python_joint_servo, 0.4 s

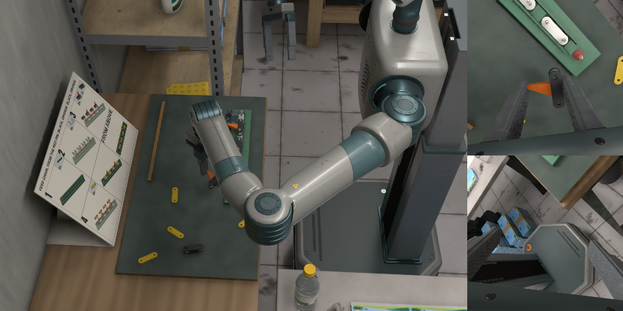R joints 46 83 -54 136 -65 60 -172, 359 -246 105, -8 68 -73, 51 -60 -61, 128. L joints 91 46 -92 114 90 -89 -61, 550 228 91, 0 0 -100, -78 62 0, 47. Torso joints 688. Base. Camera 399 1239 1496, 5 -61 -79, -100 -5 -3
right.servo_j([0.807, 1.452, -0.949, 2.366, -1.129, 1.040, -3.000])
right.gripper.move(0.128)
left.servo_j([1.595, 0.810, -1.610, 1.993, 1.573, -1.547, -1.056])
left.gripper.move(0.047)
torso.move(0.688)
base.move(0.000, 0.000, 0.000)

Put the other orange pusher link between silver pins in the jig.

right.servo_j([0.813, 1.453, -0.946, 2.368, -1.124, 1.044, -2.996])
left.servo_j([1.615, 0.761, -1.628, 2.063, 1.587, -1.527, -0.595])
left.gripper.move(0.039)
torso.move(0.685)
